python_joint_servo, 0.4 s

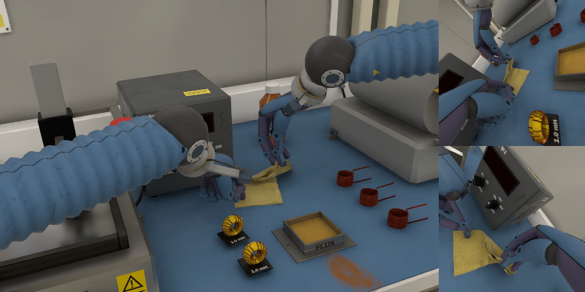R joints 110 35 -104 95 -109 53 -133, 854 -77 53, 0 0 -100, 93 38 0, 0, tips 14 35 144, 23 47 142, 6 47 142, -10 42 138. L joints 96 43 -91 107 68 -52 31, 771 80 9, 4 -4 -100, -77 64 -5, 0, tips 35 -90 107, 30 -119 142, 6 -31 68, -9 -29 62. Torso joints 228. Camera 144 291 463, 86 -29 -43, -35 -94 -5
right.servo_j([1.918, 0.609, -1.814, 1.663, -1.896, 0.932, -2.318])
right.gripper.move(0.000)
right.move_thumb(0.014, 0.035, 0.144)
right.move_index(0.023, 0.047, 0.142)
right.move_middle(0.006, 0.047, 0.142)
right.move_ring(-0.010, 0.042, 0.138)
left.servo_j([1.679, 0.752, -1.583, 1.865, 1.187, -0.910, 0.540])
left.gripper.move(0.000)
left.move_thumb(0.035, -0.090, 0.107)
left.move_index(0.030, -0.119, 0.142)
left.move_middle(0.006, -0.031, 0.068)
left.move_ring(-0.009, -0.029, 0.062)
torso.move(0.228)

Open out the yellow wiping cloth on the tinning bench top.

right.servo_j([1.939, 0.568, -1.833, 1.624, -1.910, 0.957, -2.234])
right.move_thumb(0.017, 0.064, 0.139)
right.move_index(0.019, 0.033, 0.135)
right.move_middle(0.006, 0.038, 0.138)
left.servo_j([1.686, 0.756, -1.584, 1.881, 1.189, -0.929, 0.549])
left.move_index(0.030, -0.116, 0.143)
left.move_middle(0.006, -0.030, 0.068)
torso.move(0.225)
